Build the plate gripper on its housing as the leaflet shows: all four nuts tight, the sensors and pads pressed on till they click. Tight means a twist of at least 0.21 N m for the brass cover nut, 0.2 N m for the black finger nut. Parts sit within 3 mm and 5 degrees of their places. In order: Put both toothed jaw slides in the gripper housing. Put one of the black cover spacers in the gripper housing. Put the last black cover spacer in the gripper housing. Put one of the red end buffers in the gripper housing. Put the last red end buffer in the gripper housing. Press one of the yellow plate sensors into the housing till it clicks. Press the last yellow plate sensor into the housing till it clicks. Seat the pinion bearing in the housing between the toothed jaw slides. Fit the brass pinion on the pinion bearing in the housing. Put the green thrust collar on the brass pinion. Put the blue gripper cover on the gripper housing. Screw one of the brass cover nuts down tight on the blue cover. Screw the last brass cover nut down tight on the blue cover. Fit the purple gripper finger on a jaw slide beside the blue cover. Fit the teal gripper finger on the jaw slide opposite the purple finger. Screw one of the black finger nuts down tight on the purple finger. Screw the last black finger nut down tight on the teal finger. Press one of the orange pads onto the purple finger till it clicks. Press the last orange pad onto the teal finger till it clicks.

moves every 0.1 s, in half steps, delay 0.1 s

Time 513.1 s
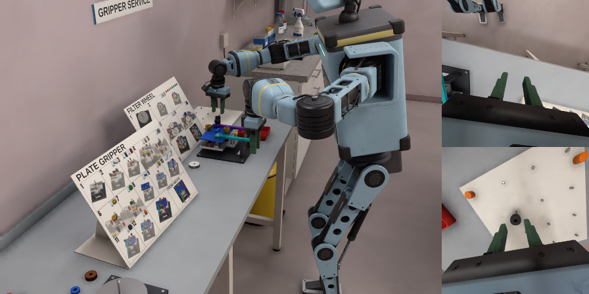C526 R494697741499600500414499551036e568630761 L527668581500600500466500406033e559609511

R500536500
R500530500
R500518500
R500508500
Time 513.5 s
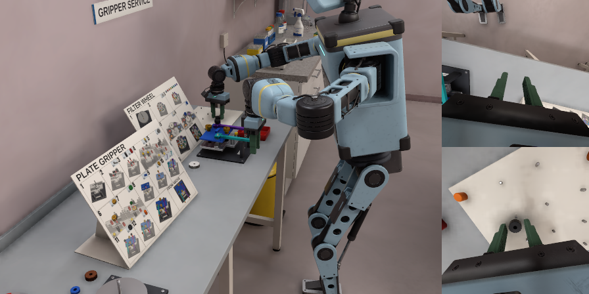C526 R494704741500600500414500551036e567633758 L526668581500600500466500406033e559609511

R500502500501500502464
hold
hold
hold
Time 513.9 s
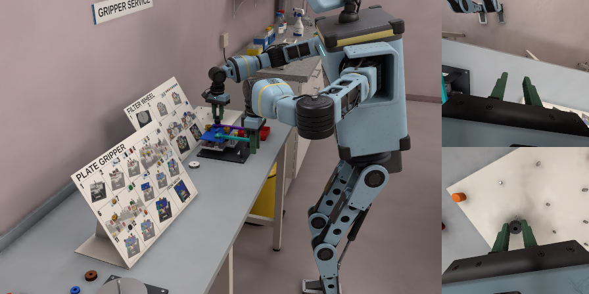C526 R494704741499600500414499550025e567633758 L526668581500600500466500406033e559609511

R500498500
R500486500e498486504
R498468501e499480508
R498448501e500476513
R500432497499498498500
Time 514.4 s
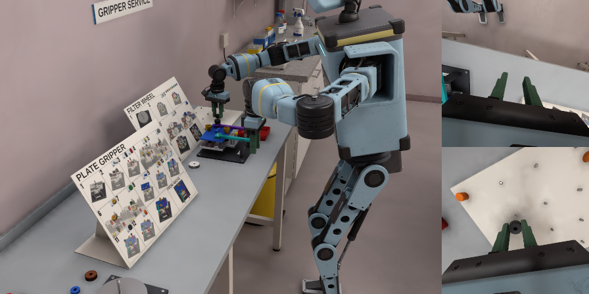C526 R493701741499600500414499551025e567631759 L526668581500600500466500406033e559609511

R499412490499490498500
R500406479500478500500
R502426446500456500500
R503452419499434498500
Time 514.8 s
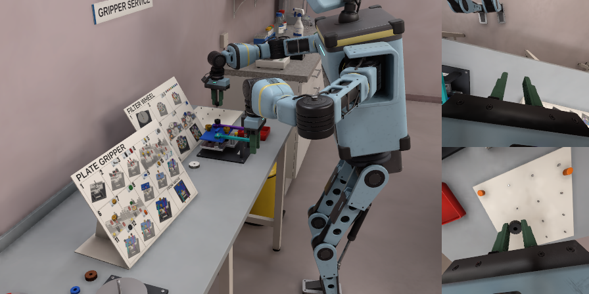C526 R494683739499600500410499543025e567624762 L526668581500600500466500406033e559609511

R502476409499424498500
R502490412500424500500
R503496417500424500500e471494472
R503496419500422500500
